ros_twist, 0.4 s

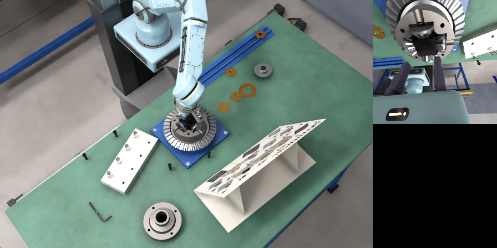R 560 -244 150, -14 -1 -99, 11 -99 -1, 52. Base. Camera 1175 -712 1453, -39 30 -87, 66 75 -4

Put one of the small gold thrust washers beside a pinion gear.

twist: {linear: {x: 0.029, y: 0.000, z: 0.022}, angular: {x: 0.05, y: -0.49, z: 0.11}}
gripper: {position: 0.057}
cmd_vel: {linear: {x: 0.000, y: 0.000}, angular: {z: 0.000}}
